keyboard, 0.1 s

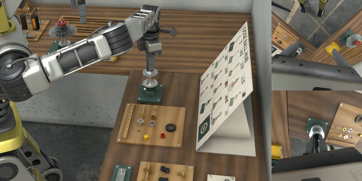R 26 921 1391, -1 100 0, 31 0 -95, 15. L -223 722 1439, 0 100 0, -37 0 93, 110. Base. Camera 1046, -2 60 80, 100 3 0

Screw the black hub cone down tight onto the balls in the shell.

R> e12 x5
